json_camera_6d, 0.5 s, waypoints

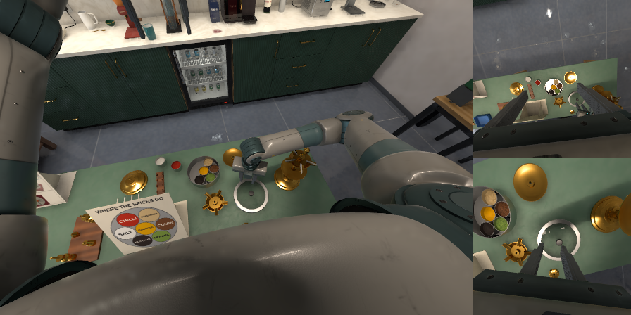R 51 105 741, -1 49 87, 98 18 -10, 44. L -218 -389 484, 0 50 87, 98 -18 11, 128. Base. Head -12 60. Camera 865, 0 -50 -87
{"right": {"position": [0.051, 0.105, 0.741], "rotation": [0.205, -0.851, 0.483, 0.979, 0.181, -0.096], "gripper": 0.044}, "left": {"position": [-0.218, -0.389, 0.484], "rotation": [-0.210, -0.847, 0.489, 0.978, -0.181, 0.106], "gripper": 0.128}, "base": [0.000, 0.000, 0.000], "head": [-0.211, 1.045]}

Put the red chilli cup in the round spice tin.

{"right": {"position": [0.077, 0.124, 0.730], "rotation": [0.206, -0.849, 0.487, 0.979, 0.179, -0.100], "gripper": 0.044}, "left": {"position": [-0.219, -0.389, 0.484], "rotation": [-0.210, -0.847, 0.489, 0.978, -0.181, 0.107], "gripper": 0.128}, "base": [-0.001, 0.000, 0.000], "head": [-0.211, 1.044]}
